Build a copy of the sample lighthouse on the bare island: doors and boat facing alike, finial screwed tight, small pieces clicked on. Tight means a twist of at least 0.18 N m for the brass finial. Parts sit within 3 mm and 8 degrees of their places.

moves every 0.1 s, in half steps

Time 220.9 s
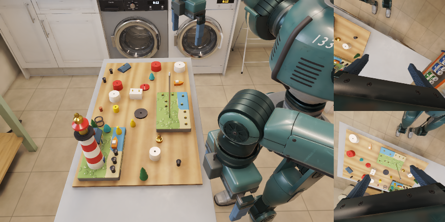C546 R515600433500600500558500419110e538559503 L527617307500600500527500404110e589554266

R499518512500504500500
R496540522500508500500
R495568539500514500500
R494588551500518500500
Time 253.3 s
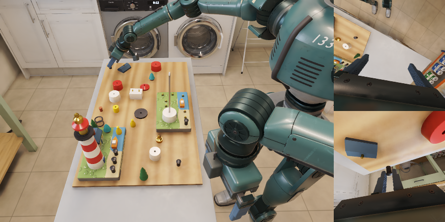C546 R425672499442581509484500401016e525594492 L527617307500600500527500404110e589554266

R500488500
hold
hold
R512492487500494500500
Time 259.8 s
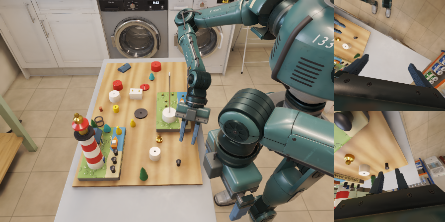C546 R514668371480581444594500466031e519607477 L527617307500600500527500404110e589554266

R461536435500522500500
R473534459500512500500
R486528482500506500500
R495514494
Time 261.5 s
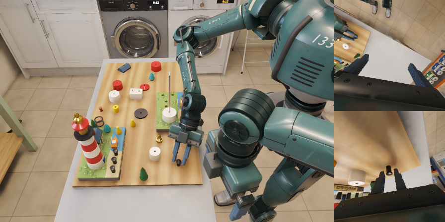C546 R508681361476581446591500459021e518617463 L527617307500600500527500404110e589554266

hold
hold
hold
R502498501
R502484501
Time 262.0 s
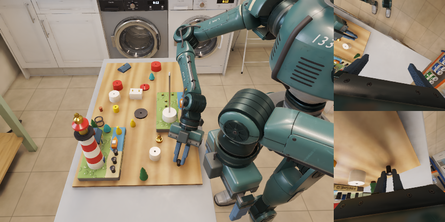C546 R508680361476581446591500459016e518617463 L527617307500600500527500404110e589554266

R499468502
R500452500
R500448500
R500464500
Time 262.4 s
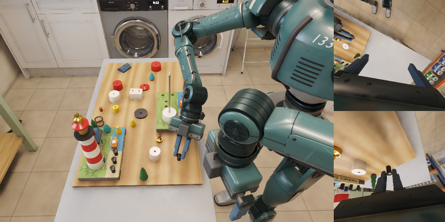C546 R508671361476581446591500459016e516613464 L527617307500600500527500404110e589554266

hold
hold
hold
R508496513500494500500
R517492530500486500500
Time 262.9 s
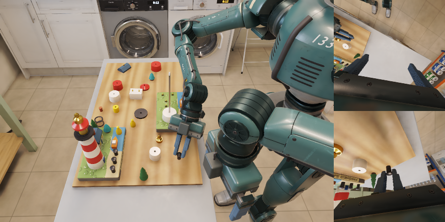C546 R508670362477581446592500460016e516612465 L527617307500600500527500404110e589554266

R529488555500476500500
R538486572500470500500e513456575
R542484587500464500500
R544484594501462498500
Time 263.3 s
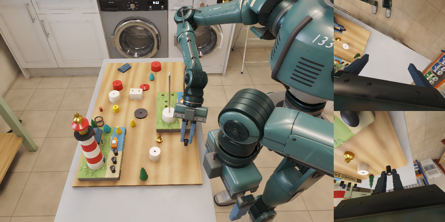C546 R515667376487581442598501479016e519603480 L527617307500600500527500404110e589554266

R543486598501460498500
R541490601501460498500
R533492605501462498500
R525494607500464497500
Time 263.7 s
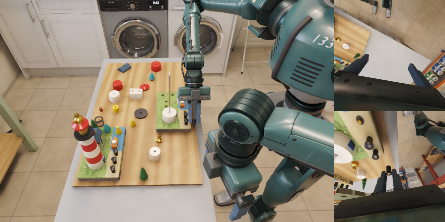C546 R524664397503581442600501506016e530592498 L527617307500600500527500404110e589554266

R513496608500462497500
R500500603498462499500
R472504579498464499500
R450508550500470500500
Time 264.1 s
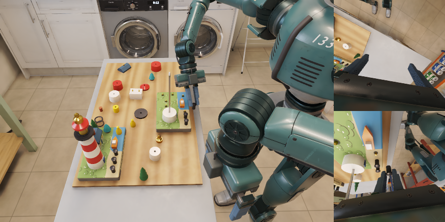C546 R523664417518581444595501531016e542587509 L527617307500600500527500404110e589554266

R453518522501480498500
R472526507
R492520501500498500500
R497508500
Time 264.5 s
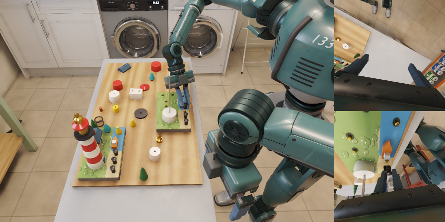C546 R517668420524581446592500540016e538589506 L527617307500600500527500404110e589554266

hold
hold
R500510500
R499520502
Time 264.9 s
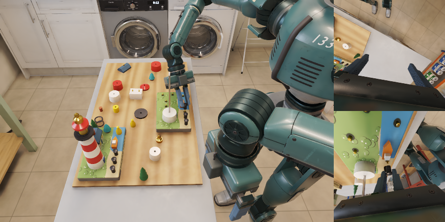C546 R517669420523581446592500540016e538589506 L527617307500600500527500404110e589554266

R499522502
R499518502e492500494
R500516500
R500514500
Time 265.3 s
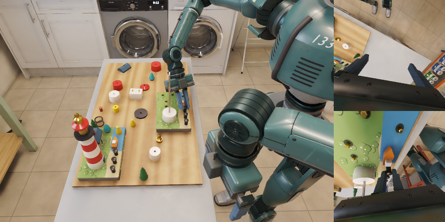C546 R516673420523581446592500540016e537590505 L527617307500600500527500404110e589554266

R500510500
hold
hold
R499502502
R500498500
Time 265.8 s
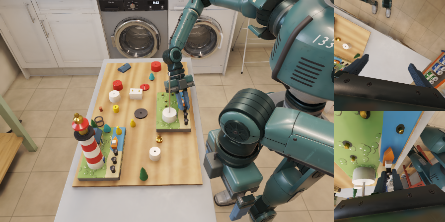C546 R517673420523581446592500540016e537590505 L527617307500600500527500404110e589554266

hold
hold
hold
R500498500500500500515
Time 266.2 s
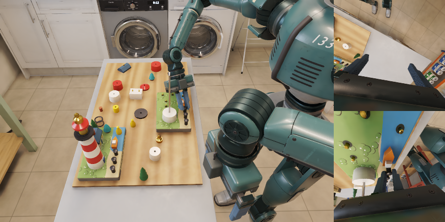C546 R517673420523581446592500540017e537590505 L527617307500600500527500404110e589554266

R500498500500500500509
hold
hold
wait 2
R498490503
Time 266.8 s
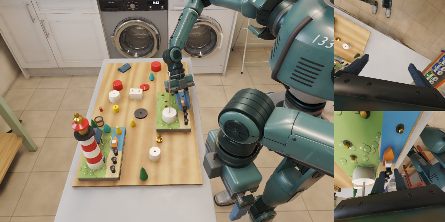C546 R517673420523581446592500540025e537590505 L527617307500600500527500404110e589554266

R492474507502500501500
R470468513506500502500
R437474517514500505500
R407486517520502507508
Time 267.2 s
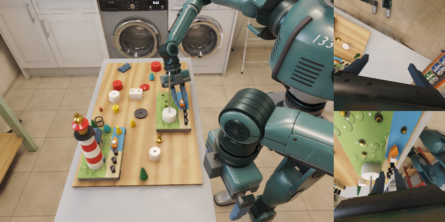C546 R510668423522584450592500540025e536588505 L527617307500600500527500404110e589554266

R390496512524502511500e450490457
R386502504526502512507e438492440
R386502489528502513500e435488430
R391502472529502512500e433494416
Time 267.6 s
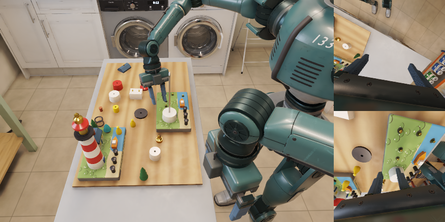C546 R487668424515592465592500538036e525586494 L527617307500600500527500404110e589555266

R395500456527502511500e434496402
R406504446524502511500e441500395
R415510443523502513500e451500393
R439520454518502509500
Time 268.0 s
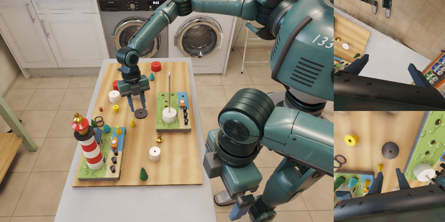C546 R467669414507598482593500537036e512586472 L527617307500600500527500404110e589554266

R466528472511502506500
R487528488
hold
hold
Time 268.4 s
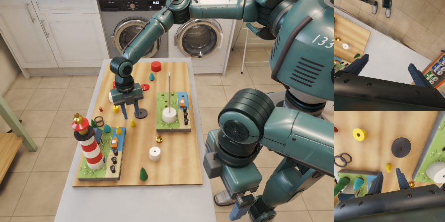C546 R462673410505599487593500536036e510589464 L527617307500600500527500404110e589554266

hold
hold
R500516497
R501530496
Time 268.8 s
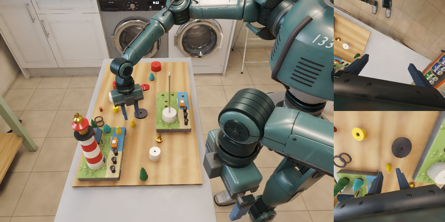C546 R463675409505599487593500537036e510589464 L527617307500600500527500404110e589554266

R502542494
R502544494
R502540494
R501530496
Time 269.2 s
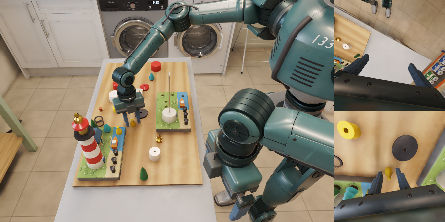C546 R463683408505599487593500536036e510595461 L527617307500600500527500404110e589554266

R498516499
hold
hold
R500498500500500500464
hold
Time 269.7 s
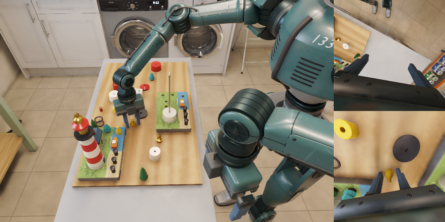C546 R463685408505599487593500537035e510596460 L527617307500600500527500404110e589554266

hold
hold
hold
hold
R500498500
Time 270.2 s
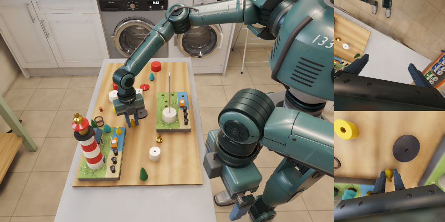C546 R463685408505599487593500537021e510596460 L527617307500600500527500404110e589554266

R500484500
R500468500e497474508
R500452500
R502448501
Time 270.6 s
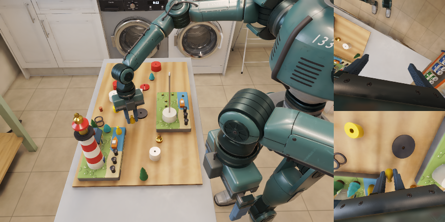C546 R463677408505599487593500537021e509592462 L527617307500600500527500404110e589554266

R500464500
R500486500
hold
hold
R519498515
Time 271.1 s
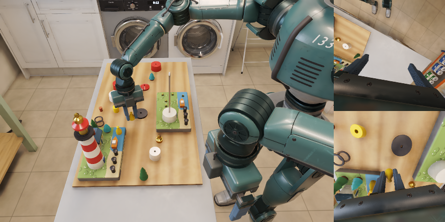C546 R463674408505599487593500537021e509589463 L527617307500600500527500404110e589554266

R541496531
R571492552
R593490566e537470596
R608488577e550466603
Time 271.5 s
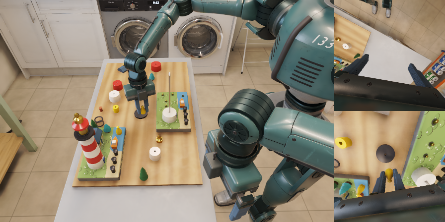C546 R476673418504599486593501537021e515585478 L527617307500600500527500404110e589555266

R614486581501500498500e565476607
R617486581e574486601
R615488580
R609490578
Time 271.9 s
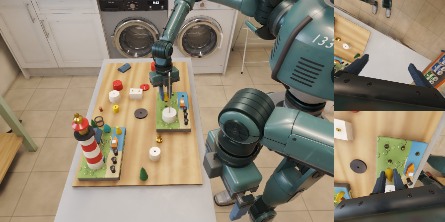C546 R500669434504599486593501537021e530581500 L527617307500600500527500404110e589554266

R601496572
R573510550
R541524529
R516522512
